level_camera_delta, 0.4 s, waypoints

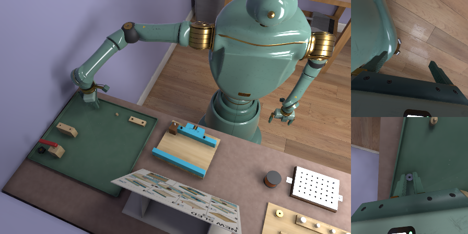R -421 1028 726, 0 100 0, 12 0 -99, 18. L 633 1455 859, 0 100 0, 99 0 -17, 110. Base. Camera 1871, -3 85 53, 100 3 0

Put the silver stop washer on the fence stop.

R558455477500519500482 L500500500 B500500500
